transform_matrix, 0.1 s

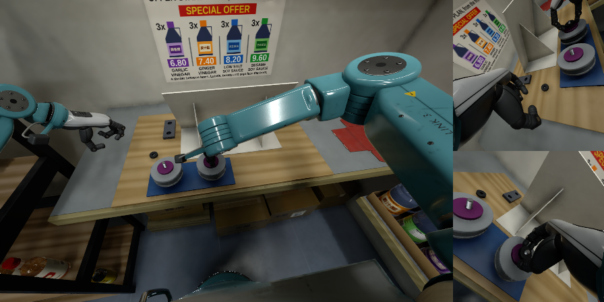R 472 -16 103, 0 0 -100, 100 3 0, 32, tips 12 23 124, 24 70 125, 6 71 125. L 550 292 143, 0 0 -100, -64 77 0, 18, tips 17 -23 107, 17 -70 108, 6 -43 74. Base. Camera 130 -13 525, 65 -11 -75, -16 -99 0
right matrix: -0.028 1.000 0.000 0.472 1.000 0.028 0.001 -0.016 0.001 0.001 -1.000 0.103; gripper: 0.032; thumb: 0.012 0.023 0.124; index: 0.024 0.070 0.125; middle: 0.006 0.071 0.125
left matrix: -0.766 -0.643 0.000 0.550 -0.643 0.766 0.001 0.292 0.000 0.000 -1.000 0.143; gripper: 0.018; thumb: 0.017 -0.023 0.107; index: 0.017 -0.070 0.108; middle: 0.006 -0.043 0.074
base: 0.000 0.000 0.000

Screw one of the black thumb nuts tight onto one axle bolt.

right matrix: -0.319 0.948 0.000 0.472 0.948 0.319 0.001 -0.016 0.001 0.001 -1.000 0.103; gripper: 0.028; thumb: 0.015 0.029 0.124; index: 0.024 0.065 0.125; middle: 0.006 0.066 0.125
left matrix: -0.766 -0.643 0.000 0.550 -0.643 0.766 0.001 0.292 -0.001 0.000 -1.000 0.143; thumb: 0.016 -0.022 0.107; index: 0.017 -0.071 0.108
